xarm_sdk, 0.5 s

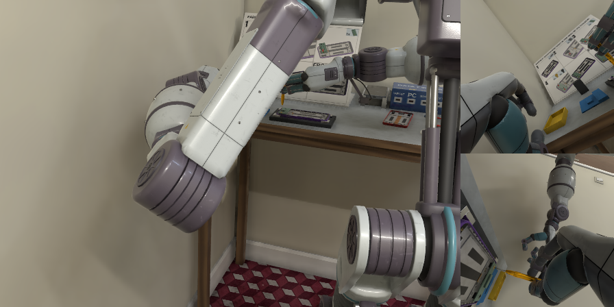R 529 289 928, 47 83 -28, -86 51 7, 2, tips 21 45 153, 35 68 155, 9 68 155. L 470 498 880, 68 7 -73, -73 4 -68, 15, tips 24 -33 133, 26 -83 135, 8 -54 93. Base. Camera -870 237 1254, 92 13 -37, 16 -99 3
right.set_servo_cartesian([529.1, 288.6, 928.2, 166.4, 73.3, -133.8])
right.set_gripper_position(13)
right.move_thumb(21.4, 45.3, 152.9)
right.move_index(34.6, 67.6, 154.7)
right.move_middle(9.2, 67.6, 154.6)
left.set_servo_cartesian([470.4, 498.4, 879.6, -136.9, 4.3, -88.8])
left.set_gripper_position(109)
left.move_thumb(24.3, -33.1, 133.4)
left.move_index(25.7, -83.3, 134.8)
left.move_middle(8.5, -54.2, 93.1)
base.move(0.0, 0.0, 0.0)

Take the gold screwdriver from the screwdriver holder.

right.set_servo_cartesian([532.1, 288.7, 926.3, 166.5, 73.4, -118.3])
right.set_gripper_position(0)
right.move_thumb(27.9, 67.3, 144.9)
right.move_index(30.5, 54.0, 148.9)
right.move_middle(8.1, 58.5, 150.3)
left.set_servo_cartesian([470.7, 498.9, 879.4, -136.9, 4.3, -88.8])
left.set_gripper_position(110)
left.move_thumb(24.2, -33.1, 133.4)
left.move_index(25.6, -83.8, 134.9)
left.move_middle(8.4, -54.0, 93.0)
